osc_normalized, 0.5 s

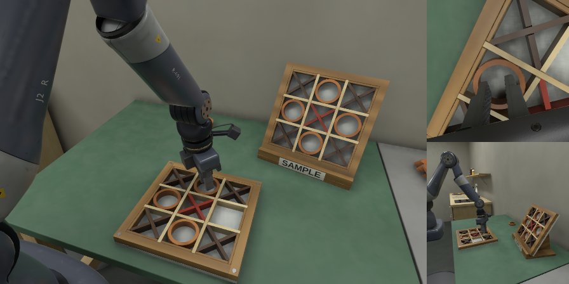R 471 -143 38, 12 -12 -99, -70 -71 0, 21. Base. Camera -3 -308 506, 78 25 -57, 32 -95 2

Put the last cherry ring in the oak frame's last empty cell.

[0.492, 0.186, 0.196, -0.047, -0.064, 0.315, 0.62, 0.000, 0.000, 0.000]
